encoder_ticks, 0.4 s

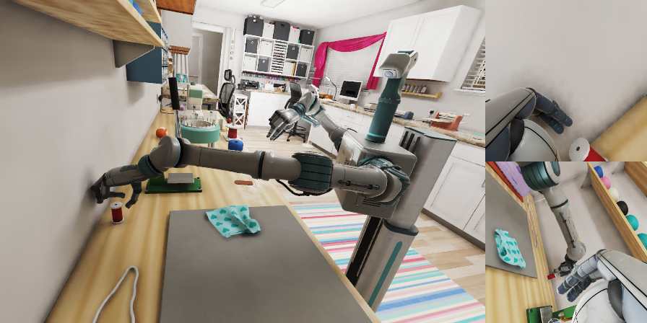R joints 126 56 91 134 -82 -53 31, 417 26 219, 54 17 -82, 26 90 35, 30, tips 15 25 122, 24 70 123, 6 70 123, -8 31 79, -18 32 70. L joints 106 36 61 44 -87 -46 52, 801 406 72, 27 11 -96, -90 -34 -29, 53, tips 15 -14 122, 24 -82 123, 7 -81 123, -9 -31 78, -19 -32 71. Torso joints 627. Camera 402 848 431, 13 -92 -37, -98 -19 11
3478,2684,3079,3577,1117,1444,2405,30,15,25,122,24,70,123,6,70,123,-8,31,79,-18,32,70,3255,2459,2740,2545,1063,1522,2640,53,15,-14,122,24,-82,123,7,-81,123,-9,-31,78,-19,-32,71,627

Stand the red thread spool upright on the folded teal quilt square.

3477,2685,3079,3577,1117,1445,2404,30,15,26,122,23,70,123,6,71,123,-8,31,78,-18,33,71,3230,2452,2719,2540,1046,1561,2656,53,15,-14,121,24,-82,123,6,-81,123,-9,-31,77,-18,-32,70,627
